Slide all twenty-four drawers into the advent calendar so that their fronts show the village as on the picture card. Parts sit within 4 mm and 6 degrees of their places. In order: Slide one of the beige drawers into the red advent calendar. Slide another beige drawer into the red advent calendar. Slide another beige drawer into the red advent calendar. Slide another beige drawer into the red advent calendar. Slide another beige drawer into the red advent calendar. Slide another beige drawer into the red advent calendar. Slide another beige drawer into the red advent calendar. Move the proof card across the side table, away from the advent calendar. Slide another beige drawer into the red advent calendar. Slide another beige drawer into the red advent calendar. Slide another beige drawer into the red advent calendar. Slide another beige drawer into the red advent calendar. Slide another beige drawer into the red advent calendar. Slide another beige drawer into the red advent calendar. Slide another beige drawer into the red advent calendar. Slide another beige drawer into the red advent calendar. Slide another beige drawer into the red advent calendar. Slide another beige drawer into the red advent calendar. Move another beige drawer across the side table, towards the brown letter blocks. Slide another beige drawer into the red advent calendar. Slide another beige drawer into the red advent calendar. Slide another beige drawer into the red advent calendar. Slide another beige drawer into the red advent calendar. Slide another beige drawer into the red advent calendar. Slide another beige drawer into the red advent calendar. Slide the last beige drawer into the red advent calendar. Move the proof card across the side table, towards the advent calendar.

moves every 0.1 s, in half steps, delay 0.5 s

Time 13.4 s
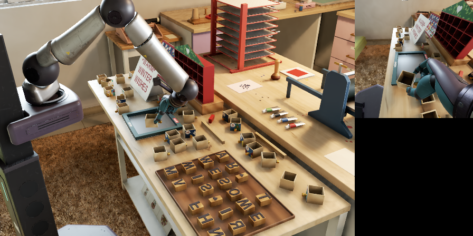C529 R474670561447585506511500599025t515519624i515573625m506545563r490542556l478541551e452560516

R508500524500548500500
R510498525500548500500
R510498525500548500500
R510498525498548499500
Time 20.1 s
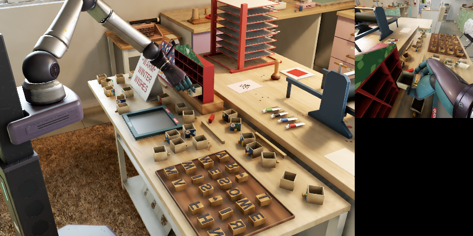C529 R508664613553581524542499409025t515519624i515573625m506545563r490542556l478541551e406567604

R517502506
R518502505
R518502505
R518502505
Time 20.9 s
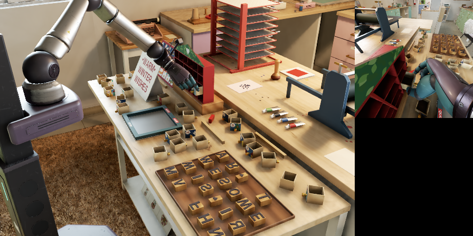C529 R513664616553582523542499409025t515519624i515573625m506545563r490542556l478541551e413567602

hold
hold
Rt500507499i501493499
Rt501500500i500499500
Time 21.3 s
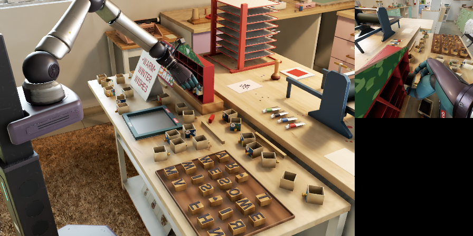C529 R515664616553582524542499409025t515519624i515573625m506545563r490542556l478541551e414568602

Rt500498500i500502500
Rt500496500i500504500
Rt500494500i500508500m500499503r500499502l500499501
Rt500494500m500499507r501497503l501497503
Rt500497500m500498507r500498506l501498505
Ri500501500m500499507r500499504l501499503
R496504495m500500505r500500503l500500502
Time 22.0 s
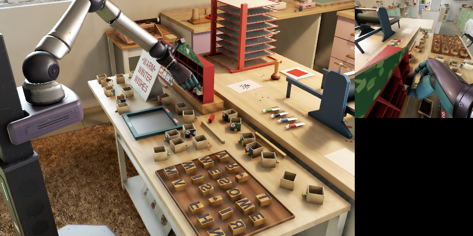C529 R515664616553582524542499409028t515517624i515574625m506545563r490542556l478541551e414568602

R488504494r500500502l500500502
R479506492r500500502
R476508490m500500501r500500502
R479508489t500503500i500497500r500500503l500500503
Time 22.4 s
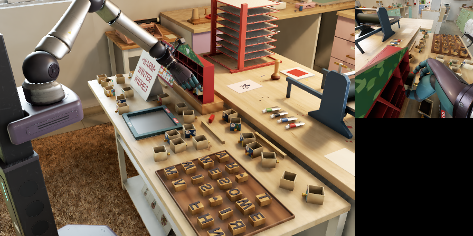C529 R515664616553581524542499409036t515512624i515582625m506543569r490540560l479539555e414568602

R484506492499500502500t501508500i501493500m500500499r500500501l500500501
Rt500503500i500497500m500500501r500500502l500500502
Rt500508499i500492499m500500499r500500499l501500499
R498502495500500500500t500498500i500502500m500500501r500500501l501500501
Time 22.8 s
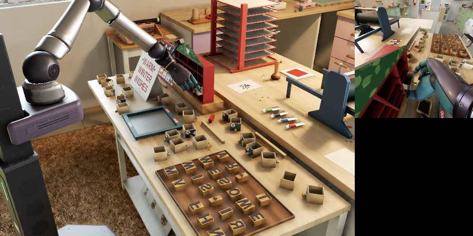C529 R513665616553581524542499409036t515512624i515581625m506544573r490540563l479539557e412567602

R499502497i500503500
R499502497t500508501i500490501l500500501
Rt500511500i500488500
Rt500512500i500487500
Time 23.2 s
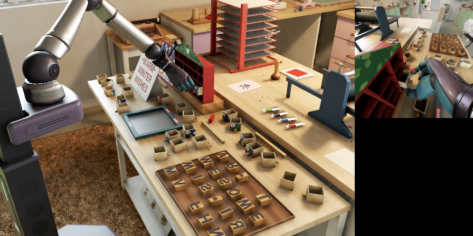C529 R510666615552582523542499409028t515517624i515577625m506543574r490540565l478539559e411567602

Rt500504500i500493499
Rt500503500
Rt500503500
Rt500502499i500496499
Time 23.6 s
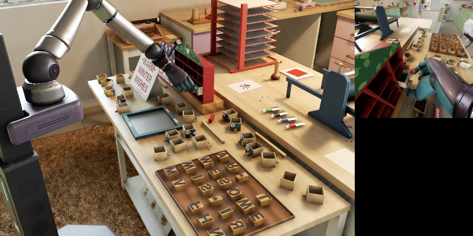C529 R510666615553582523542499409023t515520625i515572626m506543574r490540566l479539559e411567602

Rt500507498i501492498m500500498r500500498l500501498
R503502499t500502500i500499500m500501500r500501500l500501500
R510500503t500506499i501496499m500500499r500500499l500500499
R518502505t499496501i499505501m500500501r500500501l500499501
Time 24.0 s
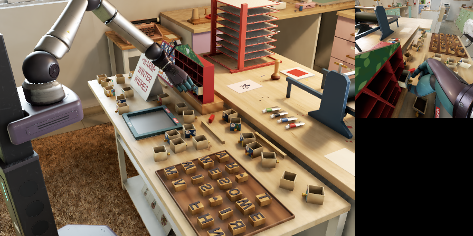C529 R510666615553582523542499409010t515528624i515562625m506543574r490540566l479539559e411567602

R523502507t499498501
R524502510l500500501
R522502509
R521502508
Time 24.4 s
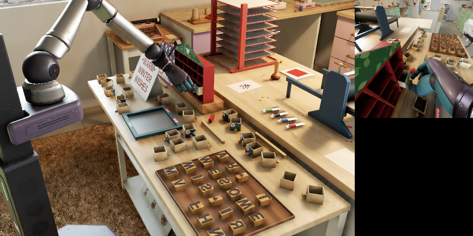C529 R510666615553582523542499409003t515533624i516558624m506544573r490540565l479540559e411567602

R515502505
R510502503
hold
hold
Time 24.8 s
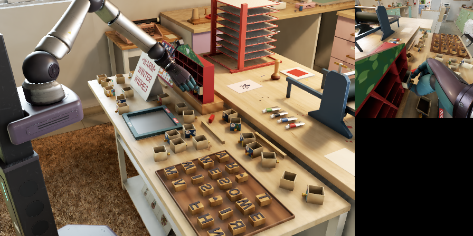C529 R514666617552582523542499409006t515531625i515561625m506544574r490540566l479539559e415569602

Rt501500500
hold
Ri500501501
R499500497i500502501
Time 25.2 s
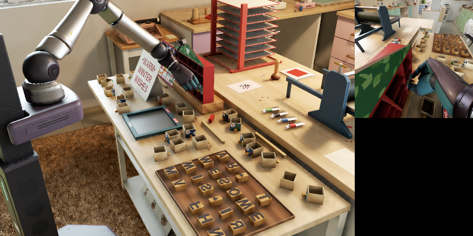C529 R516666618552582523542499409006t514531625i515561625m506544574r490540566l479539560e416570602

R490496493t501499500
R480492486500498500500t501497500i499504500e476474494
R469490477500492500500
R463490472500486500500t500495500i500504500
R465490467499480502500i500504500
R469494464499474502500t500495500i500505500
R474496458498466504500t500496500i500505500
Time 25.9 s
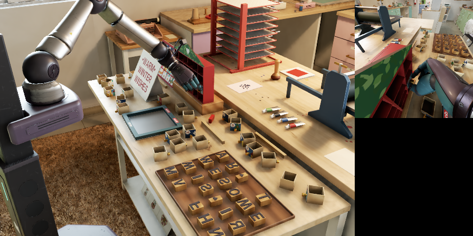C529 R516666618553582523542499409007t515531625i516563626m506544574r490540566l479539560e415568602

R475498456498462504500t500496500i500504500
R477500452498458504500t500496500i500504500
R479504449498456504500t500495500i500504500
R478508446498454504500e414576564
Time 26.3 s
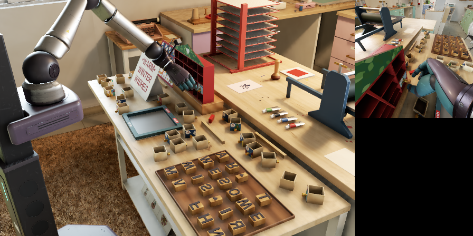C529 R510664613550582527549499413014t515526625i515567626m506544574r490540566l479539560e409563601

R478510446498454504500t500496500i500503500
R481506450496452503500t500498500
R484502452497452501500t500498500i500503500
R488502449497452501500
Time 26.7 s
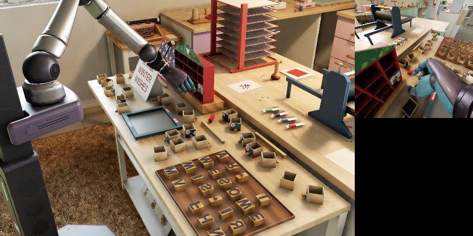C529 R506663607541583537568499426022t515522625i515572626m506544574r490540566l479539560e401563603

R489502447499452502500t500498500i500502500
R489502447497452501500t500498500e555536501
R488504449497452501500t500497500i500502500
R490504450497452501500t500498500
